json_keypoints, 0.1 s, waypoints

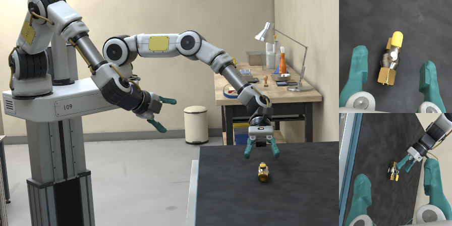R 485 21 205, 5 86 -51, -2 51 86, 72. L 656 235 72, 55 -61 -57, -74 -67 0, 70. Camera 1706 -1007 541, -75 63 -20, 66 75 -6
{"right": {"points": [479.3, -81.5, 266.7, 485.6, -2.3, 165.6, 484.2, 45.0, 244.5]}, "left": {"points": [590.2, 308.6, 140.1, 622.4, 205.1, 71.7, 689.5, 265.2, 71.7]}}

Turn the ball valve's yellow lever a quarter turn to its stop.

{"right": {"points": [479.5, -81.5, 266.6, 485.8, -2.3, 165.5, 484.3, 45.0, 244.4]}, "left": {"points": [588.2, 314.8, 104.1, 626.6, 216.4, 35.7, 682.8, 267.6, 35.7]}}
